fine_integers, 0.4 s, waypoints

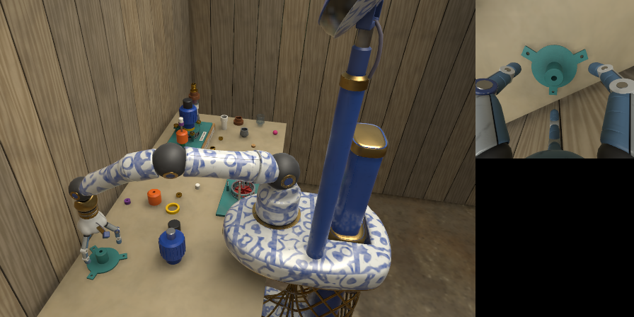R 653 114 84, 0 0 -100, 90 43 0, 117, tips 0 -66 147, 57 33 147, -58 33 147. Base. Camera 94 875 1042, 9 -81 -57, -99 -14 3
65321,11381,8435,16701,26589,-65,11659,0,-6629,14671,5746,3328,14691,-5762,3257,14695,0,0,0

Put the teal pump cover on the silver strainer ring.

65321,11381,8035,16689,26577,-29,10989,0,-6079,14671,5346,3078,14691,-5312,3107,14695,39,49,0
